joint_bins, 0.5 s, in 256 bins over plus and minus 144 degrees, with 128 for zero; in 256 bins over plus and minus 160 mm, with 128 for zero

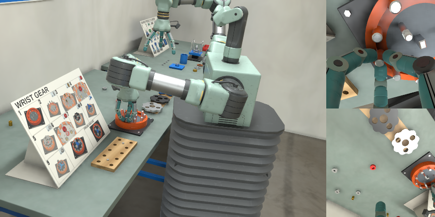R joints 8 133 3 113 -78 101 77, 311 -420 295, 0 0 -100, 0 100 0, 142, tips 0 -82 147, 71 41 147, -71 41 147. L joints 100 5 -101 102 -110 93 -32, 413 -56 57, 0 0 -100, -16 -99 0, 10, tips 0 12 147, 12 -7 147, -12 -7 147. Torso joints 316. Base. Camera 262 1250 676, 0 -92 -39, -99 -4 11

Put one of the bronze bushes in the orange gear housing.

128 128 128 128 128 128 128 255 128 128 128 128 128 128 128 128 128 128 128 128 128 128 128 128 37 128 133 128 131 126 128 124 126 128 128 128 128 128
